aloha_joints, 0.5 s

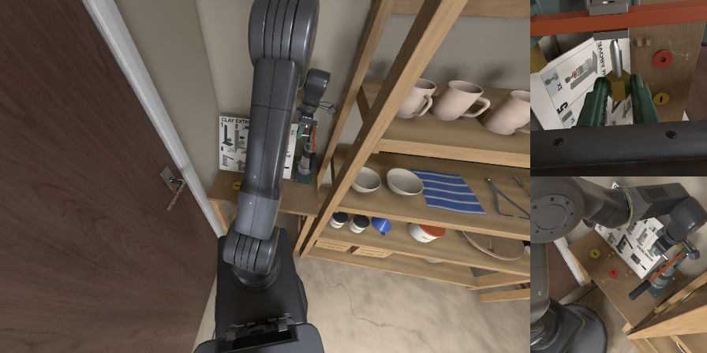R joints 25 37 75 9 69 -100, 528 -251 301, 4 13 -99, -95 31 0, 23. Torso joints 498. Camera -93 -12 794, 62 -9 -78, -14 -99 0
[0.430, 0.647, 1.301, 0.150, 1.213, -1.742, 0.21, 0.498]

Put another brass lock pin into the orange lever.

[0.454, 0.656, 1.286, 0.149, 1.223, -1.764, 0.00, 0.498]
